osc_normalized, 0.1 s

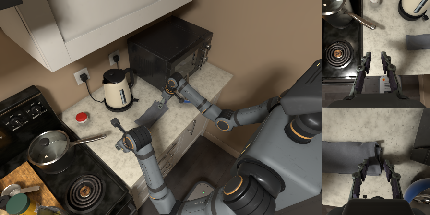R 628 -135 937, 25 8 -97, 10 -99 -5, 43. L 534 261 1101, 53 -3 -85, 0 -100 3, 28. Camera 181 463 1816, 38 -50 -78, -76 -65 4

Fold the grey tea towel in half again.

[0.000, 0.001, -0.005, 0.000, 0.000, 0.000, 0.19, 0.000, 0.000, 0.000, 0.000, 0.000, 0.000, 0.47]
